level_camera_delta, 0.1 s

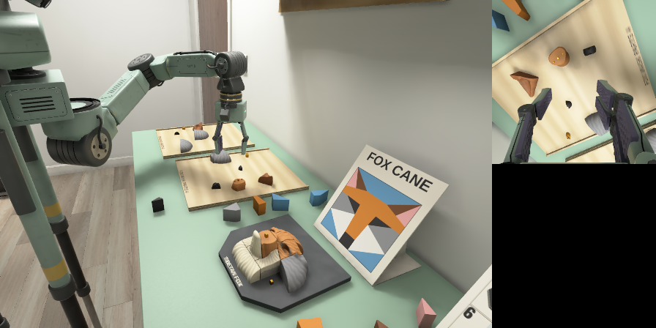R -39 339 783, 0 100 0, -98 0 19, 66. Base. Camera 1311, 1 45 89, 100 -2 0

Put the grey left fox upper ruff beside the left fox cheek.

R483504545500465500500 B500500500
